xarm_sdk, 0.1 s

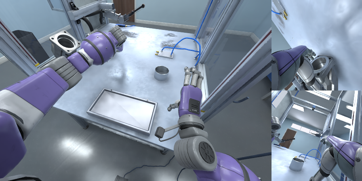R 453 -41 120, 79 25 -56, 60 -12 79, 96, tips 15 -36 107, 21 130 107, 4 130 108, -13 131 105. L 711 399 85, 26 90 -35, -73 42 54, 96, tips 15 20 119, 21 -111 122, 4 -102 125, -12 -103 122. Camera 151 25 430, 60 21 -77, 33 -94 0
right.set_servo_cartesian([452.7, -41.0, 120.3, 125.2, -14.2, 97.8])
right.set_gripper_position(850)
right.move_thumb(14.8, -35.8, 106.7)
right.move_index(20.7, 129.7, 106.6)
right.move_middle(4.2, 130.2, 108.0)
right.move_ring(-13.0, 130.9, 104.8)
left.set_servo_cartesian([710.6, 398.8, 85.4, 122.9, 49.8, -169.9])
left.set_gripper_position(850)
left.move_thumb(15.1, 19.7, 119.2)
left.move_index(20.9, -111.2, 121.8)
left.move_middle(4.0, -102.1, 125.2)
left.move_ring(-12.4, -102.9, 121.7)

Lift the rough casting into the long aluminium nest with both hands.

right.set_servo_cartesian([452.8, -41.1, 119.9, 125.3, -14.2, 97.8])
right.move_thumb(14.8, -35.9, 107.2)
right.move_index(20.8, 129.9, 106.5)
right.move_middle(4.3, 130.3, 108.0)
right.move_ring(-13.0, 131.0, 104.7)
left.set_servo_cartesian([706.6, 402.9, 84.7, 111.8, 43.6, -182.1])
left.set_gripper_position(824)
left.move_thumb(15.1, 12.7, 123.2)
left.move_index(20.9, -96.2, 125.8)
left.move_middle(4.0, -90.1, 125.2)
left.move_ring(-12.4, -91.9, 121.7)
